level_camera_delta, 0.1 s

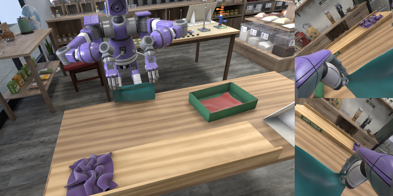R -212 513 871, 2 99 -11, 22 -11 -97, 0, tips 15 42 122, 21 57 124, 4 57 124, -13 54 122. L -16 513 916, 2 99 -11, -22 11 97, 0, tips 16 -42 123, 21 -56 125, 4 -57 124, -13 -52 122. Base. Camera 658, -4 57 82, 100 7 0

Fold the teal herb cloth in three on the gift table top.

R503515486500500499500t500505498i500496499m500500500r500500500 L504515486501500500500t501493498i500506498m500501500r500500500
